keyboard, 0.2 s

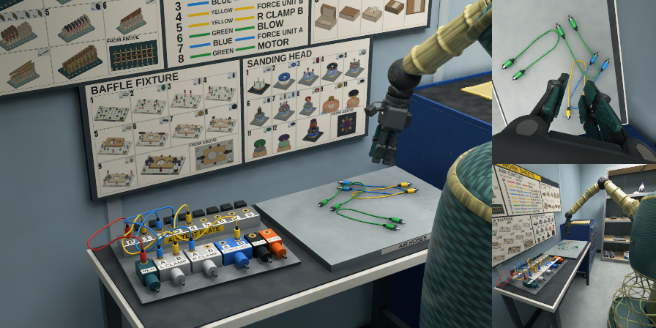R 356 779 1793, -21 98 -1, -2 0 100, 29. Base. Camera 931, -1 41 91, 100 2 0

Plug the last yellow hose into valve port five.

> d27 f16 w24 i1 q4 l6
